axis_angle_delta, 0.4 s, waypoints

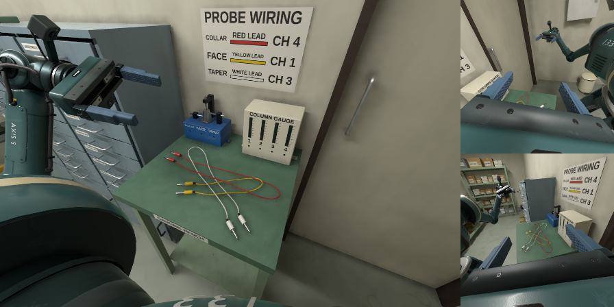R 438 -159 1172, 12 98 -12, 98 -10 15, 110. L 295 340 1194, 38 -91 -17, -89 -31 -33, 94. Base. Head 30 38. Camera 104 44 1314, 68 40 -62, 51 -86 0

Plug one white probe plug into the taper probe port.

right position: 0.0 0.0 0.0
left position: 2.7 -4.9 -10.0; rotation: 0.58 0.46 -0.67 15.3; gripper: 6.6
base: 0.0 0.0 0.0
